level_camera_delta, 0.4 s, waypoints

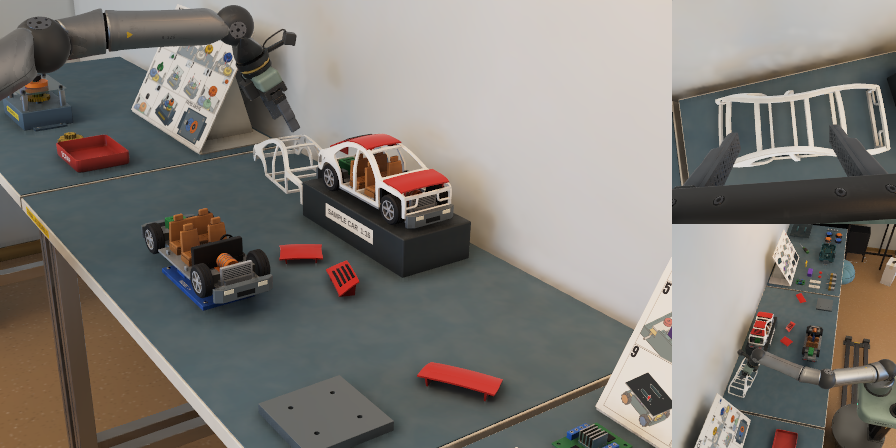R -106 541 1815, 41 89 19, 42 0 -91, 91. Base. Camera 671, 0 39 92, 100 0 0

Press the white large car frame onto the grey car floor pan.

R501499502501499499500
